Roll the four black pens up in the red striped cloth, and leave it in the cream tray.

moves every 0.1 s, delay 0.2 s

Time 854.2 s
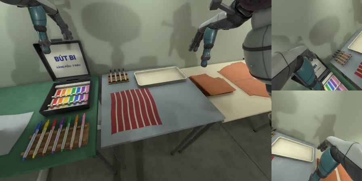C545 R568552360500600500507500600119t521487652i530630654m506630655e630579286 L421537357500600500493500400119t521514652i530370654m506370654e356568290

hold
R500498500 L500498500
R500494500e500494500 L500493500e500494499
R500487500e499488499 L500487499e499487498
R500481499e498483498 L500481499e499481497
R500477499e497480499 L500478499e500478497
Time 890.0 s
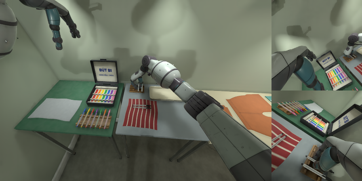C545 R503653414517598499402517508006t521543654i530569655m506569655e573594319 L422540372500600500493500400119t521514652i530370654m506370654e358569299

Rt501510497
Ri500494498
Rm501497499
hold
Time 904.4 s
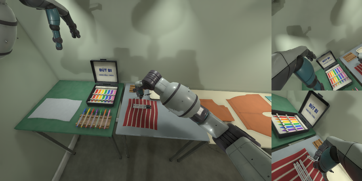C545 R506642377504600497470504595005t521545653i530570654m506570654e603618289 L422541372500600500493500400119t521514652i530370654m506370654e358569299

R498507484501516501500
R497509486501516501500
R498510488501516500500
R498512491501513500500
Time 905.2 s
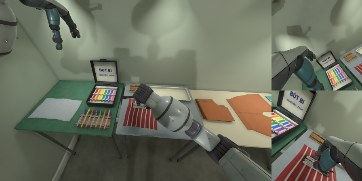C545 R504650366499600500510500600004t521545653i530569654m506570654e597628281 L422540372500600500493500400119t521514652i530370654m506370654e358569299

R500503500
hold
hold
R500502500t500506498i500496499
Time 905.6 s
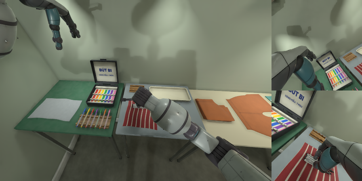C545 R504653366500600500511500599004t521545653i530569654m506570654e596629280 L422540372500600500493500400119t521514652i530370654m506370654e358569299

R500503500t500502500i500499500m500499500
R500503499500501500500t500499500i500501500m500501500
hold
Rt500499500i500501500m500501500
Ri500501500m500501500
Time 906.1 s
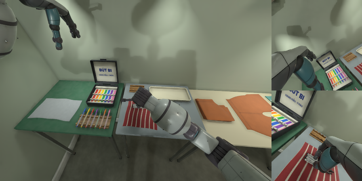C545 R504654366500600500511500599007t521544653i530570655m506571655e596630280 L422540372500600500493500400119t521514652i530370654m506370654e358569299

Rt500497500i500503500m500503500
Ri500503500m500504500
Ri500504500m500504500
hold
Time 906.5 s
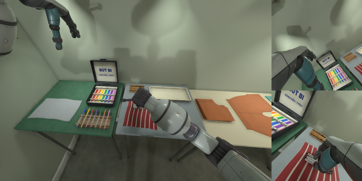C545 R504654366500600500511500599010t521542653i530572654m506573655e596630280 L422540372500600500493500400119t521514652i530370654m506370654e358569299

hold
hold
hold
hold
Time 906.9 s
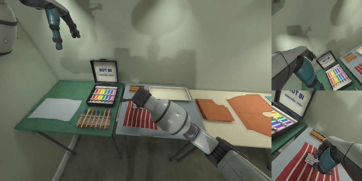C545 R504654366500600500511500599015t521540653i530576655m506576655e596630280 L422540372500600500493500400119t521514652i530370654m506370654e358569299

hold
hold
hold
R500496501500499500500t501497500i500503500m500502500e503496504 L505506501500501500500t500498501i500502501m500503500e495497495
